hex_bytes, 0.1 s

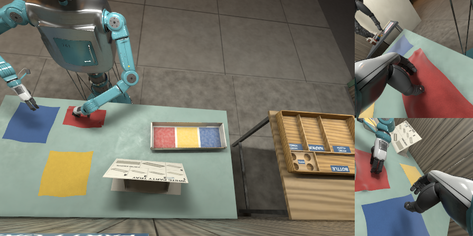R -710 1114 560, 10 98 -14, 56 -17 -81, 35, tips 15 22 124, 21 72 125, 4 72 125. L -477 1254 567, -1 100 0, 100 1 -8, 45, tips 15 -17 125, 21 -76 126, 4 -77 126. Base. Camera 2076, 11 90 42, 99 -13 0

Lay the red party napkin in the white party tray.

800800800800800800A1C8008008008008008008008008007F87FB81C80080080087F800800800800800800800800800800800800
